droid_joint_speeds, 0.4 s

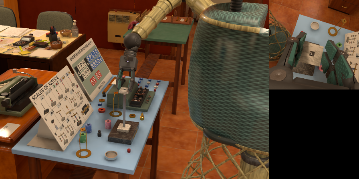R joints 110 49 55 131 -69 -34 -37, 520 -29 273, -11 60 -79, 99 17 0, 46. Torso joints 795. Base. Camera -141 1404 997, 35 -83 -42, -92 -40 3

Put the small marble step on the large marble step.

[-0.02, -0.01, -0.02, 0.00, -0.02, 0.02, 0.00, 0.65, 0.000, 0.000, 0.000, 0.000]
